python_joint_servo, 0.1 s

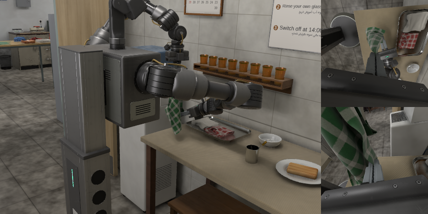R joints 78 24 -105 93 -15 26 62, 482 56 139, -22 89 -40, 97 23 -1, 2. L joints 144 7 -126 112 -41 40 -92, 444 67 355, 0 -4 -100, 95 -30 1, 2. Torso joints 700. Base. Camera -636 -1086 689, 61 73 -31, 77 -64 2
right.servo_j([1.353, 0.424, -1.835, 1.620, -0.255, 0.450, 1.088])
right.gripper.move(0.002)
left.servo_j([2.507, 0.122, -2.200, 1.948, -0.722, 0.691, -1.601])
left.gripper.move(0.002)
torso.move(0.700)
base.move(0.000, 0.000, 0.000)

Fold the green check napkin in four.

right.servo_j([1.415, 0.427, -1.846, 1.662, -0.323, 0.392, 1.135])
right.gripper.move(0.000)
left.servo_j([2.490, 0.199, -2.214, 1.972, -0.701, 0.665, -1.617])
left.gripper.move(0.001)
